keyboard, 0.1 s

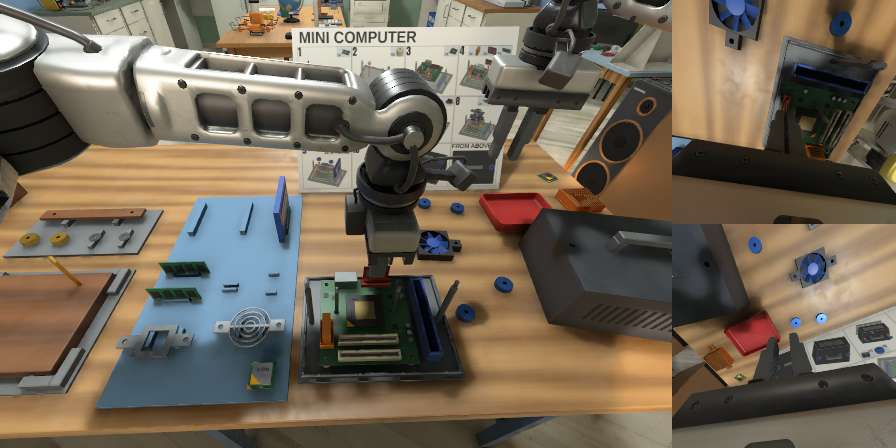R 255 223 386, 0 100 0, -98 0 17, 17. L 55 314 236, 0 100 -1, 3 -1 -100, 2. Base. Head -6 45. Camera 370, 0 70 71, 100 0 0

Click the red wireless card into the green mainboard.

L> d1 f2 x2
